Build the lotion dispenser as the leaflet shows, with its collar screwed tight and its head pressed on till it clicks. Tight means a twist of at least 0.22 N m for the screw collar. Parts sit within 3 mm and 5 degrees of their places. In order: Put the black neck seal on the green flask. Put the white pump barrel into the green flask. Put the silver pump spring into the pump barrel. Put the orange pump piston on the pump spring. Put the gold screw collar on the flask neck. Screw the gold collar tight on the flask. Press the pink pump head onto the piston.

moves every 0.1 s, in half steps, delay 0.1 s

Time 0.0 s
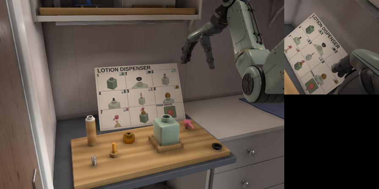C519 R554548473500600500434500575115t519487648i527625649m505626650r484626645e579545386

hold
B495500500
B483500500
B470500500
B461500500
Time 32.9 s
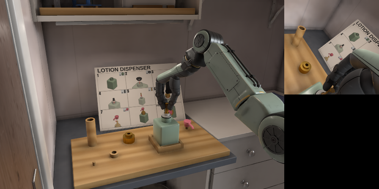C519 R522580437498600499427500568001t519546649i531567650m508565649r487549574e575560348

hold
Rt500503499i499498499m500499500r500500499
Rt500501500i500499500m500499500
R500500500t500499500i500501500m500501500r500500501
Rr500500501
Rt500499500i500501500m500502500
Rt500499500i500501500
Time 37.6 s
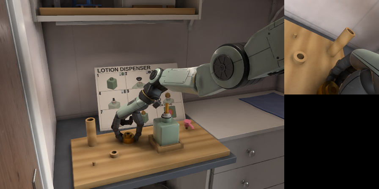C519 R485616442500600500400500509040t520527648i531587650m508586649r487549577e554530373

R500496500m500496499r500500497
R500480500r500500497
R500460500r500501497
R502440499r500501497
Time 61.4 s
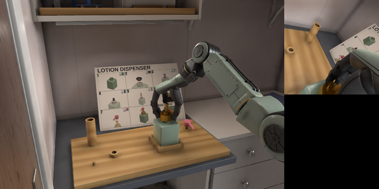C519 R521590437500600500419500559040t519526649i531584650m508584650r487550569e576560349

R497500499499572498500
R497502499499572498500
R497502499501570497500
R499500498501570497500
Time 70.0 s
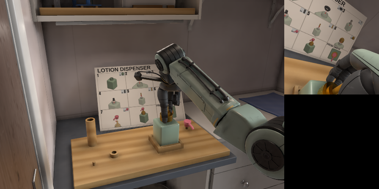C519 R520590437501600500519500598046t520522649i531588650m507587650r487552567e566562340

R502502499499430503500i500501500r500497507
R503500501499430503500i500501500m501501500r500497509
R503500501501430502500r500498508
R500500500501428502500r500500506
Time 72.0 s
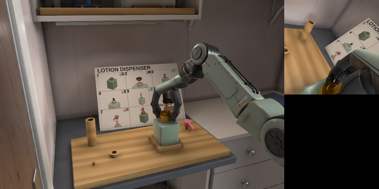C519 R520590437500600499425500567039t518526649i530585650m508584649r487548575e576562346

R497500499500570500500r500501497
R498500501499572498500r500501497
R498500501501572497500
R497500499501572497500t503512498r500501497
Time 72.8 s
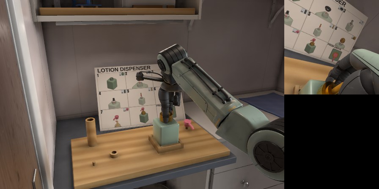C519 R521590437499600500524500597039t518525649i531584650m508584650r487550569e565562340

R496498499499560498500
R496498499499528498500
hold
hold
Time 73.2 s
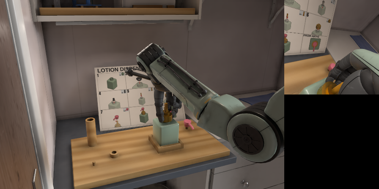C519 R520590437500600501562500579039t518526649i531584650m507584650r487551567e557556345

Rt502508499i499496499m500496499
R498500501t500502500i500499500m500499500
Rt500499500i500501500m500501500
R500500500500494500500
R500502500500464500500t500499500i500501500m500501500
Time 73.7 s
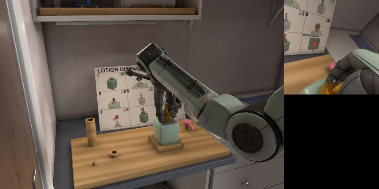C519 R520590437500600500562500578040t518525649i531585650m507584650r487551567e556556345

R500502500500434500500t500499500i500501500m500501500
R500500500500424500500t500496500i500503500m500503500
R499498498501424502500t501496500i500506500m500505500r500499504
R500500500501426502500t501498500i500505500m501505500r500498506
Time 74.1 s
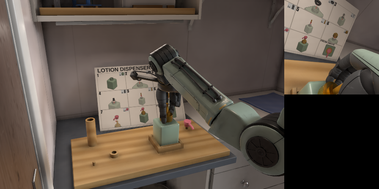C519 R520590437501600500526500597045t518523649i531587650m507587650r487551567e564561341

R501500502501428502500t501500500i500502500m501503500r500500508
R502500499499430503500m501500500r500499507
R502500499499430503500r500499506
R502500499500430500500r500498504
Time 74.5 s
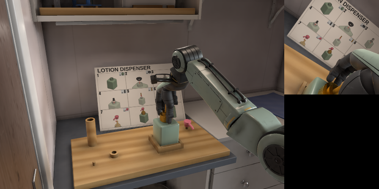C519 R520590437500600500471500596051t519521649i531591650m508591650r487550575e572564339

R501500502500428500500
R501500502499428503500r500500501
R501500502499428503500r500500501
R503500501498426501500
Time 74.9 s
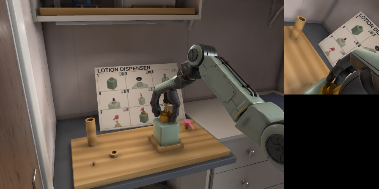C519 R520590437501600501430500572050t519521649i531591650m508591650r487548579e575562345

R502500499498422501500
R500500500499436503500t500504500i500495500m500496500
R500500500498468501500t500507500i500493500m500494500
Rt500505500
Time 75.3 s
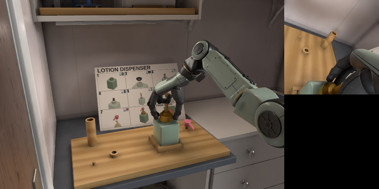C519 R520590437500600501402500520049t519522649i531590650m508590650r487548580e576555356

R499498498498498501500t500499500i500494500m500494500
R500498500498506501500t500503499i500497499m500498499
R500500500500522500500t501511498i499494498m500496498r500501498
R500500500500540500500t502520496i499492498m499493497r500500496
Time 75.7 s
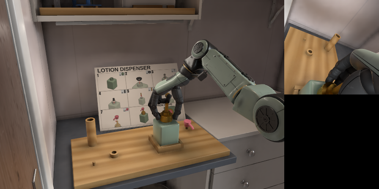C519 R520590437500600500402500517042t519523649i531583651m508584650r487548580e576554358

R500500500500560500500t503521496i499491498m499492498
R499500498500572500500t503521496r500500496
R499500498502574499500i499490498m500492498r500500497
R498500501502572499500r500500497
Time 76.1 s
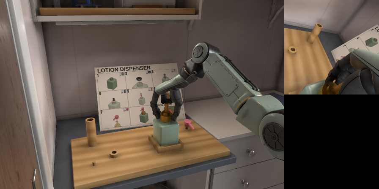C519 R520590437500600499417500556038t519526648i531583650m508584650r487548576e576561348

R498500501502572499500r500501497
R497500499499570498500
R497500499499570498500r500501497
R498500501502572499500
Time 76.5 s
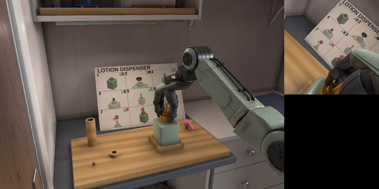C519 R520590437499600499458500591038t518526649i531583650m508584650r487549572e573564340

R499500498501572497500r500501497
R497500499499572498500
R498500501499566498500
R498500501499552498500t504519496r500501499
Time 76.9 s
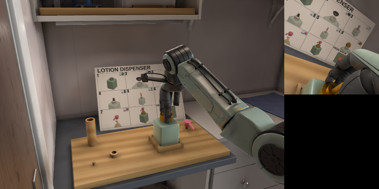C519 R521590437499600500511500599038t518526649i531583650m508584650r487550569e567563339

R499498498499542498500
R499498498499538498500
R499500498499538498500
R499498498499538498500t507519496
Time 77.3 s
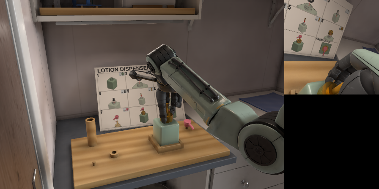C519 R521590437499600501544500590038t517526648i532583650m508584650r487551568e561559342

R499498498497530499500
R501498497498516501500
Rt510519496i497490497m499490496
hold
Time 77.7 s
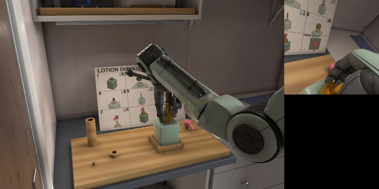C519 R520590437500600500561500579038t515527648i532583650m509585650r487551568e557556345

hold
Rt505510499i499495499m500495499
Rt499500500i501500500m500500501
Rt500499500m500501500
Ri500501500
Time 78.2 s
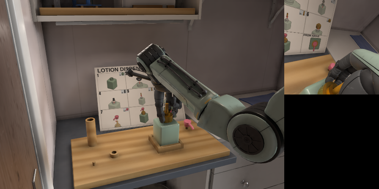C519 R520590437500600500561500579039t515526648i532583650m508585650r487551568e557556345

Rt501499500m500501500
R500496500500500500500i499501500m500501500
R500478500500484500500t501495500i499505500m500505500r500500501
R500458500500466500500t502495500i499509500m500506500r500498505
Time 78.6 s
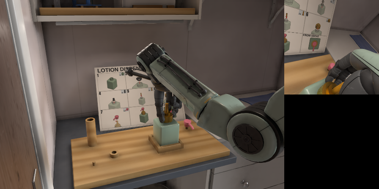C519 R520589437500600500561500580043t515524648i532586650m508588650r487551568e557556345

R502444499500450500500t503496500i499507500m500504500r500499506
R505436503502438499500t503499500i499503500r500499506
R512448511502434499500r500499506
R519468521502434499500t502503501i500498500m500497500r500498506
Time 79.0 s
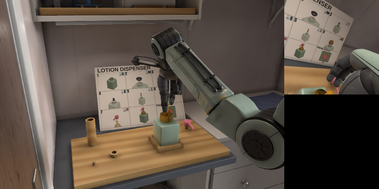C519 R521577437500600501524499597053t518520648i531593650m508592650r487550574e561559344

R528492531504434501500t501505501i500495500m500495500
R537514537507434502500t501505500i500497500m500497499
R542528541507436502500t500501500m500498500
R543534545509440501500t500501500i500498500m500499500
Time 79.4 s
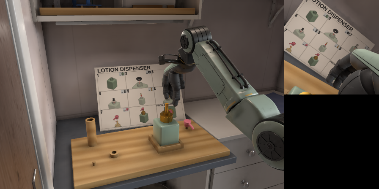C519 R528576444500600504474496596045t520525649i531589650m508588650r487548579e571561345

R543536545509442501500
R541538544507444502500t500501500
R540536542507446502500
R540534542507446502500
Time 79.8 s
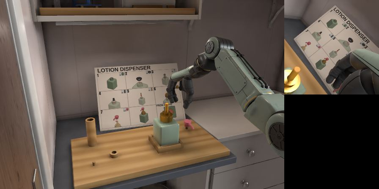C519 R536584454497600509435491575043t520525649i531587650m508588650r487548579e580560350

R540536542507446502500
R537538537504452501500
R531542532504460501500
R526546530504464501500
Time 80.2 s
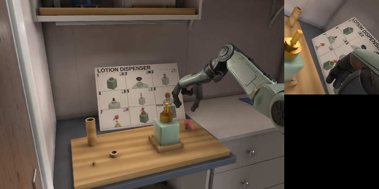C519 R544592463492599512411488545043t520525649i531587650m508587650r487548579e587553361

R519560519504476501500
R509574508503490501500
R501572502500496500500
R497552503
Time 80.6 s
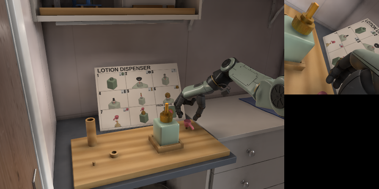C519 R547606466490599512406486531043t520525649i531587650m508587650r487548579e589547369

R497528503
hold
hold
hold
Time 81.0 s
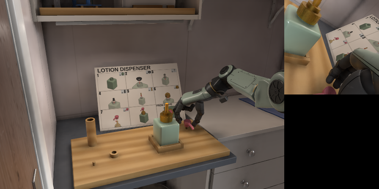C519 R547611467490599512406487530043t520525649i531587650m508587650r487548579e589545371

hold
R500498500t500503500i500498500m500498500
Rt500506500i500494500m500494500
hold
R501500497t500506500i500494500m500494500
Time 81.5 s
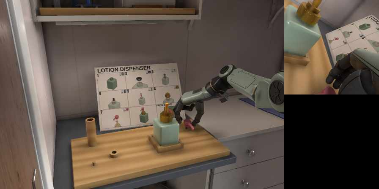C519 R547611467490599512406487530038t520528649i531585650m508585650r487548579e589545371

Rt500505500i500494500m500494500
Rt500506500i500494500m500494500
Rt500500499i500494500m500494500
Rt500502499i500498499m500499499
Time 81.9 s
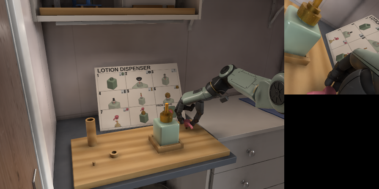C519 R547611467490599512406487530026t520533649i531578650m508578650r487548579e589545371

Rt500507498i499498499m500498498r500500499
Rt501513497i499497499m500497498r500500497
Rt501515497i499495499m500495499r500500496
Rm500495498
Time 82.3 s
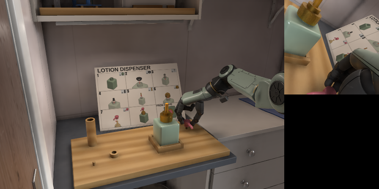C519 R547611467490599512406487530025t519533649i531577650m508577650r487548578e589545371

Rt501512497i499494498m499494498r500500496
hold
Rr500500497
R500496500m500495498r500501497
